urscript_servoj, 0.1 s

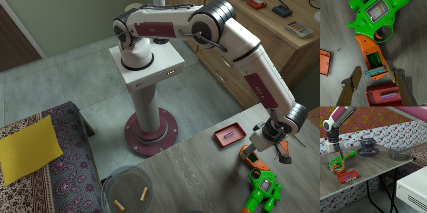R joints -21 61 65 0 53 24, 633 240 44, 0 0 -100, -4 -100 0, 65. Camera 706 -176 781, -51 20 -84, 44 90 -5
servoj([-0.3731, 1.0733, 1.1358, 0.0023, 0.9280, 0.4122])
rq_move(141)

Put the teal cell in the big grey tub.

rq_move(183)
